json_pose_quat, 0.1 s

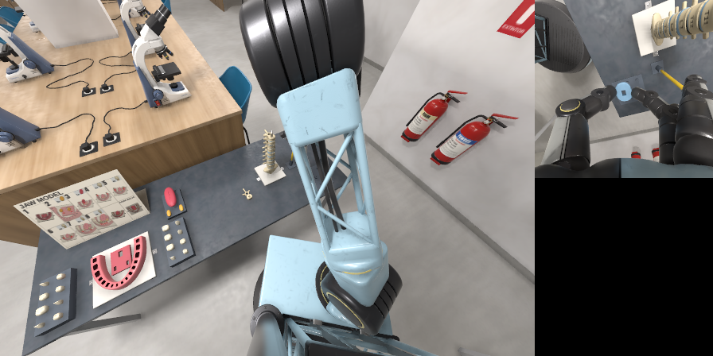R 605 157 329, 0 0 -100, 96 29 0, 23, tips 0 -24 175, 30 107 171, 0 22 177, -30 99 175. Camera 9 215 998, 54 9 -84, 16 -99 0
{"arm": {"position": [0.605, 0.157, 0.329], "rotation": [0.001, 0.595, 0.803, -0.001], "gripper": 0.023, "thumb": [0.000, -0.024, 0.175], "index": [0.030, 0.107, 0.171], "middle": [0.000, 0.022, 0.177], "ring": [-0.030, 0.099, 0.175]}}

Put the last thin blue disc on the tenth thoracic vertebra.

{"arm": {"position": [0.621, 0.192, 0.368], "rotation": [-0.002, 0.592, 0.806, -0.004], "gripper": 0.008, "thumb": [0.000, -0.011, 0.171], "index": [0.030, 0.109, 0.170], "middle": [0.000, 0.004, 0.170]}}
